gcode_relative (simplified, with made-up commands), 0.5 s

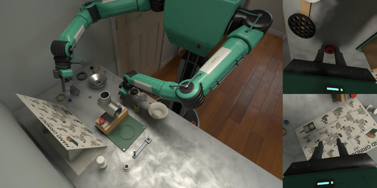R 721 -325 244, 40 22 -89, 15 94 30, 41. L 438 -225 23, 9 -33 -94, 97 26 0, 30. Base. Camera 891 289 864, -50 -39 -77, -63 77 2

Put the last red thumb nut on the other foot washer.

T2 G91 G1 X37.8 Y36.4 Z90.4 A3.3 B1.3 C34.5 S19.9
